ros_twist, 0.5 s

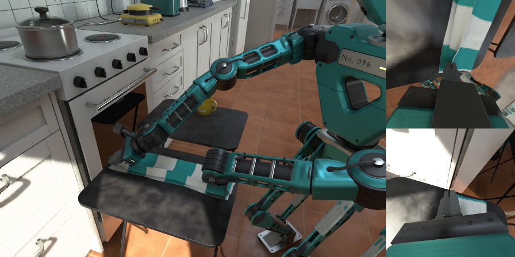R 716 -349 613, 62 -47 -63, -38 -88 29, 2. L 444 -83 609, -35 -36 -87, -61 -62 50, 2. Camera 756 357 1160, -37 -76 -53, -90 43 1

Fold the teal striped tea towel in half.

right_twist: {linear: {x: 0.010, y: 0.011, z: 0.023}, angular: {x: -0.47, y: 0.24, z: 0.18}}
right_gripper: {position: 0.000}
left_twist: {linear: {x: 0.004, y: 0.009, z: 0.020}, angular: {x: -0.42, y: 0.41, z: 0.00}}
left_gripper: {position: 0.000}
